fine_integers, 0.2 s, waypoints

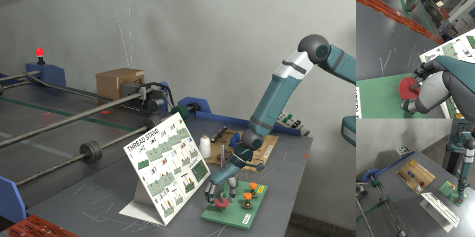R 662 55 63, 0 0 -100, 100 7 0, 48, tips 15 15 125, 24 79 125, 6 77 125. Base. Camera 1010 1162 757, -17 -93 -32, -98 18 -2
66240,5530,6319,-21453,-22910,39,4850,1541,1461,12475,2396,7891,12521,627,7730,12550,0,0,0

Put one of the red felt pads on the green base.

66233,5485,4250,-21467,-22920,19,3347,1660,2605,12352,2316,7279,12501,629,7267,12462,-1,-1,0
